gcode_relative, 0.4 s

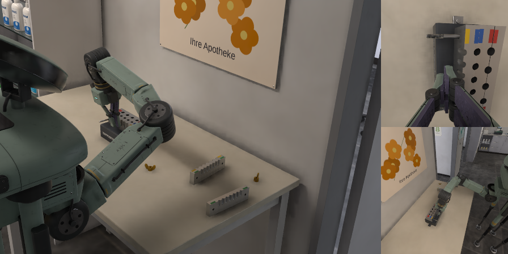R 648 384 90, 22 0 -98, 98 -1 22, 0. Base. Camera -220 -927 837, 62 65 -44, 74 -67 4

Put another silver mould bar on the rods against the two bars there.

G91 G1 X-8.1 Y-35.4 Z46.0 A-0.2 B7.4 C10.3 S44.0
